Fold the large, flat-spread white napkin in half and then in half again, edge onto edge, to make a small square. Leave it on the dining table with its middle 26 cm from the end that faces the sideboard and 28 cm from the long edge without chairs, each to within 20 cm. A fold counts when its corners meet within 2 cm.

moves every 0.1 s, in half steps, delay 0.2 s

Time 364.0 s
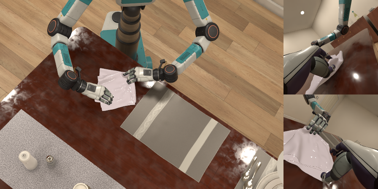C565 R500880413536593493591463483071t515505622i521590623m504590623r487591620l472591604e441856494 L534880443442582501582558499004t518454620i521420624m504450624r487439620l472438608e634848499

R503504503
R505504507t500499500
R506504510
R507502512t502499499
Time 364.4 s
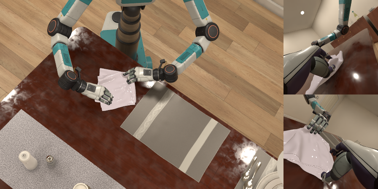C565 R500880413536593492591463483070t514506622i521590623m504590623r487591620l472591604e441856495 L534880443442582501582558499004t518454620i521420624m504450624r487439620l472438608e634848499

R507502512t502498499
R506502510t502498500
hold
hold
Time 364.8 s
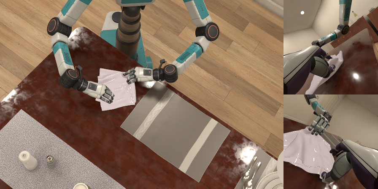C565 R502880416536593493591463483069t514506621i521590623m504590623r487591620l472591604e440857496 L534880443442582501582558499004t518454620i521420624m504450624r487439620l472438608e634848499

R502498499t502498500
R502492499
R502482493
R502476482t499500500
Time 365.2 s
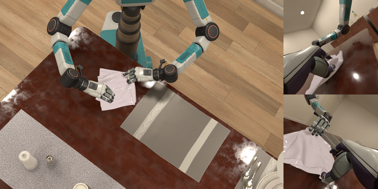C565 R502880416536593493591463483071t516505622i521590623m504590623r487591620l472591604e440857497 L534880443442582501582558499004t518454620i521420624m504450624r487439620l472438608e634848499

R506476472t499501500
R508480465
R508484458
R508488458
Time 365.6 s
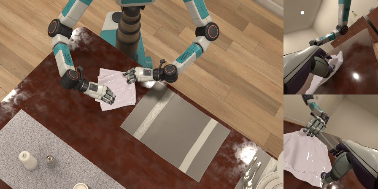C565 R503875411537593493591463483071t516505622i521590623m504590623r487591620l472591604e442856493 L534880443442582501582558499004t518454620i521420624m504450624r487439620l472438608e634848499

R507492463
R506494470
R502496484
hold
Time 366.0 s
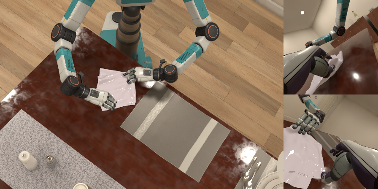C565 R505873403536593493591463483070t515505622i521590623m504590623r487591620l472591604e447853484 L534880443442582501582558499004t518454620i521420624m504450624r487439620l472438608e634848499

R500500500
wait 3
L502500506
L505500509
L509500512
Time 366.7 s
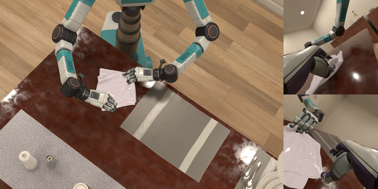C565 R505873401536593493591463483070t515505622i521590623m504590623r487591620l472591604e448852483 L534880443442582501582558499004t518454620i521420624m504450624r487439620l472438608e634848499

L509502513
L509502513
L509500513
L509500512
